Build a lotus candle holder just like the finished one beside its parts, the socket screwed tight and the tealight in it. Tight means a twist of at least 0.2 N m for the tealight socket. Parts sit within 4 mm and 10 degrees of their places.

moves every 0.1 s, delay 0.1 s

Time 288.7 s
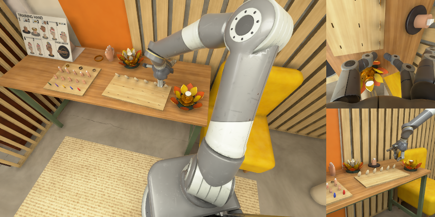C556 R500661412511593536526462589016t500479676i530619662m500519678r470624657e549543327 E490556

R501509503
Ri500503497
Ri500503497
Ri500503497
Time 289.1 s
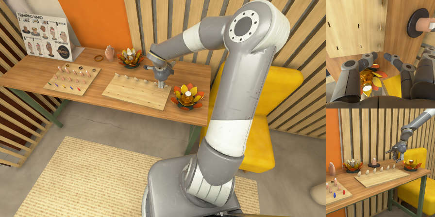C556 R501663413511593536526462589016t500479676i530617663m500518678r470624657e549544329 E490556

R500502500
R500509502500501499500i500505496
R500517504
R501521506500501499500
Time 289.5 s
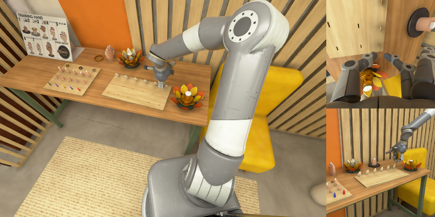C556 R500666414512593536527462589016t500479676i530617664m500518678r470624657e548546332 E490556

R502520507500501499500t500504500i500506494m500495500
R502519507t500505500m500494500
R501516506
R501509502t500505500m500494499
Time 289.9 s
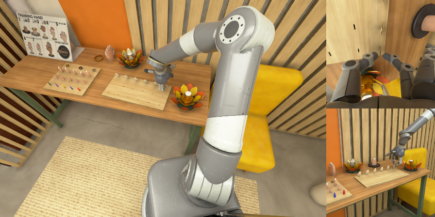C556 R501674417513593535527462589008t500483676i530620661m500514679r470624657e547551337 E490556

Rt500505500m500494500
Rt500505500m500495500
R501501500t500505500m500496500
Rt500501499m500497498
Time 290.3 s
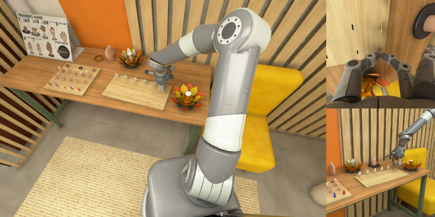C556 R501675417513592536527462588000t500487676i530619662m500510679r470624657e547551337 E490556

Rt500504498i500503497m500491496r500497503
R500500500t500507496i500499501m500486493r500494505e504500499
R500490500500501500500t500509496i500495504m500485493r500493506
R501479499500505500500i500494505r500492506
